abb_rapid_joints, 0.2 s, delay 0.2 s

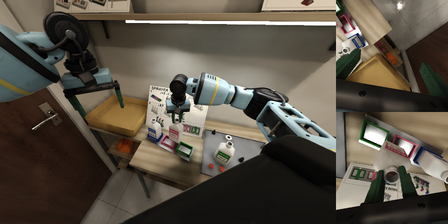R joints 91 43 -80 95 83 -94 66, 491 -236 217, -1 0 -100, 26 97 0, 26. L joints 108 16 -72 84 -84 111 -110, 467 61 406, 0 0 -100, 0 100 0, 110. Torso joints 505. Base. Camera 109 -32 640, 71 -29 -65, -37 -93 0
T_ROB_R: MoveAbsJ [90.6,42.9,-79.6,94.9,83.3,-94.1,66.3], vmax, fine, tool0;
T_ROB_R: g_MoveTo 25.9;
T_ROB_L: MoveAbsJ [108.5,16.5,-71.9,83.8,-84.4,110.7,-110.4], vmax, fine, tool0;
T_ROB_L: g_MoveTo 110.0;
Set_torso [505.1];
Set_base [0.0,0.0,0.0];

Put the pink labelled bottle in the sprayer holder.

T_ROB_R: MoveAbsJ [91.0,36.7,-80.1,91.2,82.5,-94.0,67.1], vmax, fine, tool0;
T_ROB_R: g_MoveTo 0.1;
T_ROB_L: MoveAbsJ [108.7,16.5,-71.8,83.9,-84.3,110.8,-110.2], vmax, fine, tool0;
Set_torso [504.0];
Set_base [-0.1,-0.1,0.0];
